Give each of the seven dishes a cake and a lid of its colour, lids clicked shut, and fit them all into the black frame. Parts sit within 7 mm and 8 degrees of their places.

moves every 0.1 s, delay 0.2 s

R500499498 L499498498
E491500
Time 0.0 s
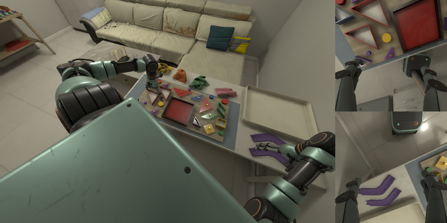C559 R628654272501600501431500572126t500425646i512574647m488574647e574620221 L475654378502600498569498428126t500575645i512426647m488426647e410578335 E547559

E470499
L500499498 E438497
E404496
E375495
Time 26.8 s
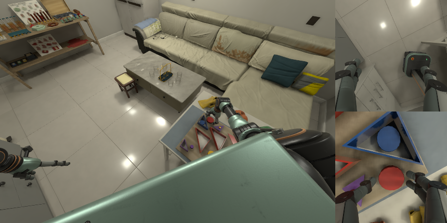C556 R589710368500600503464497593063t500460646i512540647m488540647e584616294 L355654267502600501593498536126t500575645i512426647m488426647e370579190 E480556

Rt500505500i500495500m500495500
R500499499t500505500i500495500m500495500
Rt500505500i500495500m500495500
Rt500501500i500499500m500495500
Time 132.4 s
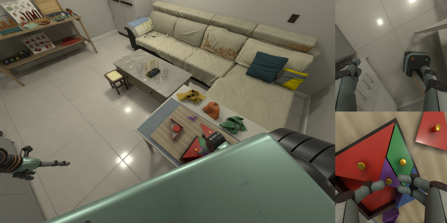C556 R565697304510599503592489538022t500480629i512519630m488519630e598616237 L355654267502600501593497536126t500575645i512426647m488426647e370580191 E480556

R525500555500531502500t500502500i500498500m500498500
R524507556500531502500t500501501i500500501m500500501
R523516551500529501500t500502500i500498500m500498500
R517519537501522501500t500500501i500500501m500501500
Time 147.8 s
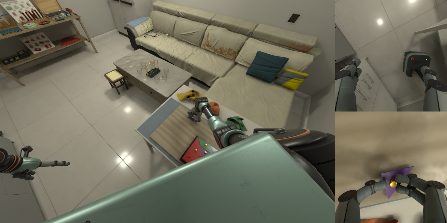C556 R553712372497600506433494574015t500484629i512516630m488516630e565622296 L355654267502600501593498536126t500575645i512426647m488426647e370579190 E480556

Rt500503500i500495500m500496500
R501500499t500503500i500495500m500496500
Rt500498500i500501500m500496500
Ri500501500m500496500
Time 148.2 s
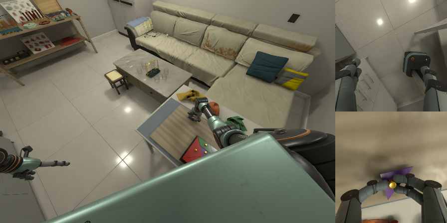C556 R553712372497600506433494574007t500487629i512511631m488511630e565622296 L355654267502600501593498536126t500575645i512426647m488426647e370579190 E480556

Rm500495500
Rm500495500
Rt500502499i500498499m500499499
R501498499t500505498i500496498m500499498
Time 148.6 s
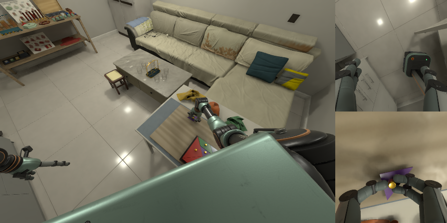C556 R553712372497600506433494574007t500485629i512512631m488507631e565622296 L355654267502600501593498536126t500575645i512426647m488426647e370579190 E480556

R501490499500501500500t500506498m500499498
R501480497500503500500m500498498
R500471487501512500500t500505498i500496498m500497498
R501465475500524500500i500495497m500496498
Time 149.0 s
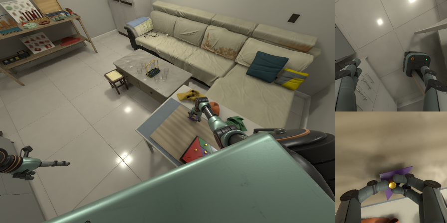C556 R553708371497600506435494575004t500488629i512511630m488507630e567623294 L355654267502600501593498536126t500575645i512426647m488426647e370579190 E480556

R500466463500535500500t500505497i500494497
R499470456500542500500t500506496i500493496m500495498
R499482452500545501500t500507496i500492496
R499492453500547501500
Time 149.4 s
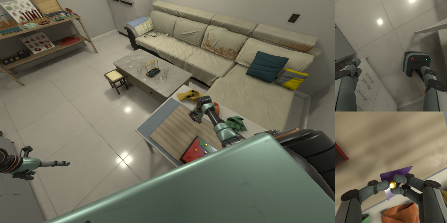C556 R553695358500600507474493596003t500489628i512511630m488505629e576627278 L355654267502600501593498536126t500575645i512426647m488426647e370579190 E480556

R499498460499539501500t500507496i500491496
R499499472499527500500
R500500484499515500500t500507497
R501500494500506500500t500505498i500493497m500498500
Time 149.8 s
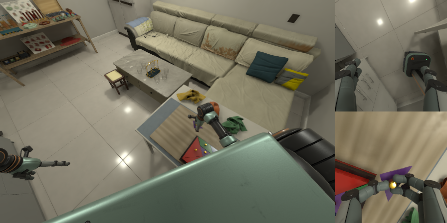C556 R552693343503600506528493596002t500489628i512511631m488505629e581628265 L355654267502600501593498536126t500575645i512426647m488426647e370580190 E480556

hold
Ri500493496
hold
B497502494
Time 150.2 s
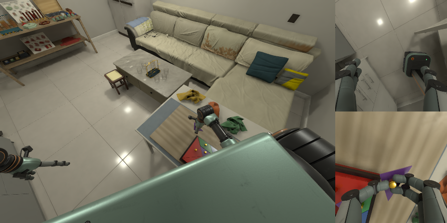C556 R553693341504600506533493594002t500489629i512511631m488505630e581628263 L355654267502600501593498536126t500575645i512426647m488426647e370580190 E480556

B490506482
B481513467
B473519453
B468523441
